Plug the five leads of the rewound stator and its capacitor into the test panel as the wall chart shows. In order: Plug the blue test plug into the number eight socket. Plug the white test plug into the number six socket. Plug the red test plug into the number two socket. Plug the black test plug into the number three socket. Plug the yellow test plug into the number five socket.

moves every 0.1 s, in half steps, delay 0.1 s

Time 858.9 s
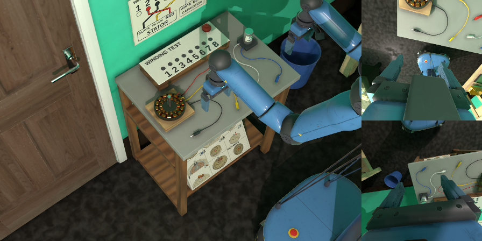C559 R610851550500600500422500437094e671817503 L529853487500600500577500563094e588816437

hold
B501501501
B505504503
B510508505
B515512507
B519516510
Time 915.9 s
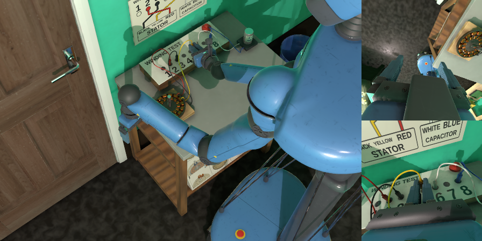C559 R509894585453533582587500549011e599837505 L457870465500600500564500577094e523833427

R494512509
R496512508
R497514507
R496512505
R500510503
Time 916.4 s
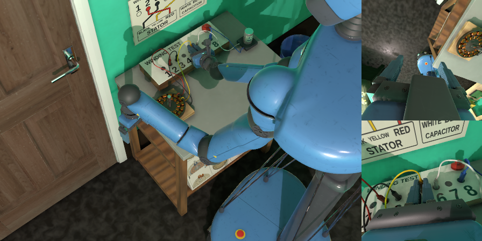C559 R507898588453533582587500549011e594834508 L457870465500600500564500577094e523833427

R502508499
R500508500
hold
hold
hold
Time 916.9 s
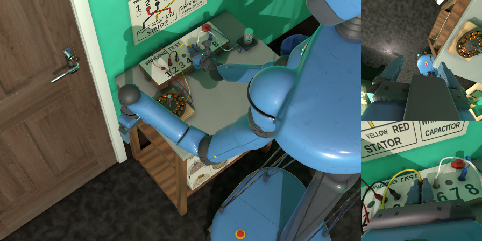C559 R507899587453533582587500549011e593834509 L457870465500600500564500577094e523833427

hold
R500510500
R500516500
R500520500500498500500
R500522500
R500520500
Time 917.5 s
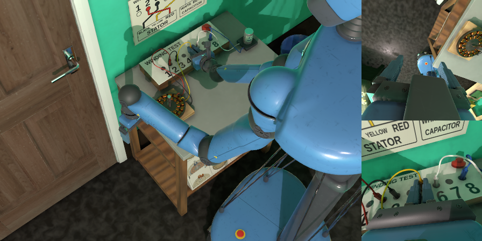C559 R507900587453532582587500550011e590833510 L457870465500600500564500577094e523833427

R500514500
R501506502496500498500
R501498502
R500496500
hold
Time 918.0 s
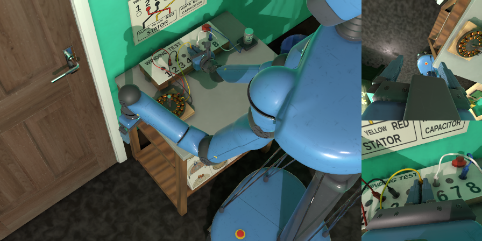C559 R507901587453533582587500550011e592833509 L456870465500600500564500577094e523834427

hold
R500496500500500500515
R500496500500500500514
hold
hold
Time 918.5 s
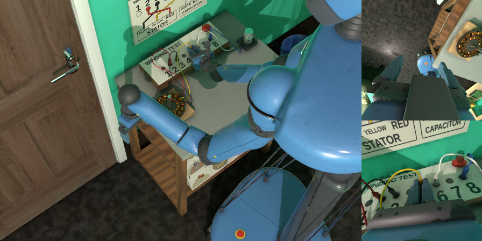C559 R507901587453533582587500550011e592833509 L456870466500600500564500577094e523833427

hold
hold
hold
hold
hold
hold
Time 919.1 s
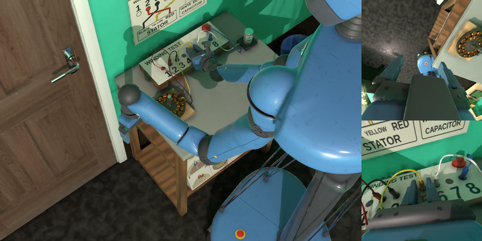C559 R507900588453533582587500550025e592833509 L457870465500600500564500577094e523833427

R509492484
R519482467
R527468452
R532452444
R534440440
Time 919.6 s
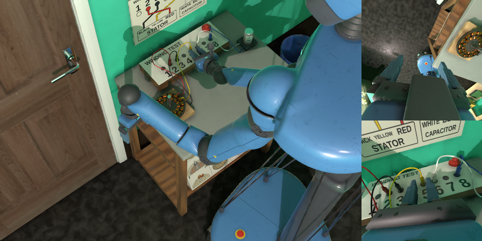C559 R513894578453533582587500550025e606839500 L457870465500600500564500577094e523833427

R533432443503500500514
R529430448
R527432455500500500529
R523440462
R518448470501502502516
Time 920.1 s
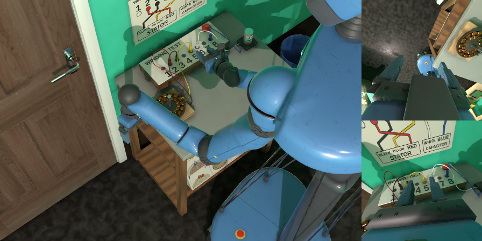C559 R521876564453534581587500550054e623841492 L457870465500600500564500577094e523833427

R512462479
R508474487
R504486495
hold
hold
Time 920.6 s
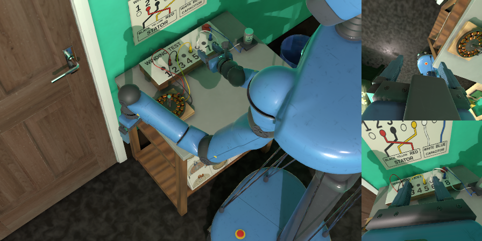C559 R523870561453533582587500549056e626841491 L457870465500600500564500577094e523833427

hold
hold
hold
hold
hold
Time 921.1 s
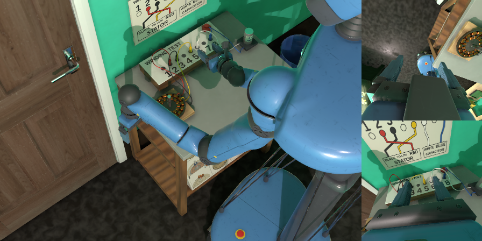C559 R523870561453533582587500549056e626841491 L457870465500600500564500577094e523833427

hold
hold
hold
hold
hold
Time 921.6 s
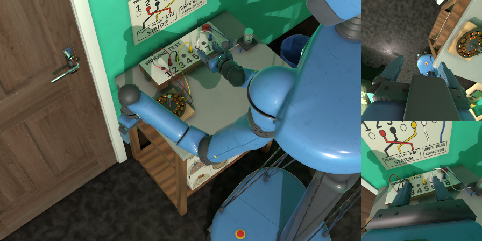C559 R523870561453533582587500549056e626841491 L457870465500600500564500577094e523833427

done
